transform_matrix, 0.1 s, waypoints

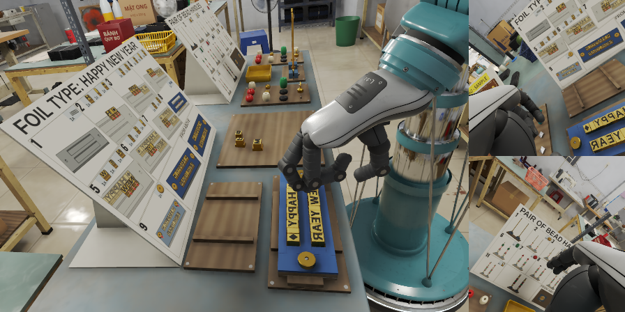R 464 -89 320, 0 0 -100, 100 0 0, 96, tips 15 -12 123, 21 106 124, 4 106 125. L 190 546 142, 0 0 -100, -86 -52 0, 31, tips 16 -15 109, 16 -79 110, 6 -43 74. Base. Camera 170 822 379, 38 -73 -56, -92 -38 -13
right matrix: 0.000 1.000 -0.001 0.464 1.000 0.000 -0.001 -0.089 -0.001 -0.001 -1.000 0.320; gripper: 0.096; thumb: 0.015 -0.012 0.123; index: 0.021 0.106 0.124; middle: 0.004 0.106 0.125
left matrix: 0.515 -0.857 -0.001 0.190 -0.857 -0.515 0.000 0.546 -0.001 0.001 -1.000 0.142; gripper: 0.031; thumb: 0.016 -0.015 0.109; index: 0.016 -0.079 0.110; middle: 0.006 -0.043 0.074
base: 0.000 0.000 0.000

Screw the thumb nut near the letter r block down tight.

right matrix: -0.001 1.000 0.000 0.464 1.000 0.001 0.000 -0.089 0.000 0.000 -1.000 0.320
left matrix: 0.537 -0.844 -0.002 0.175 -0.844 -0.537 0.002 0.529 -0.003 0.000 -1.000 0.167; gripper: 0.038; thumb: 0.015 -0.011 0.114; index: 0.015 -0.083 0.114
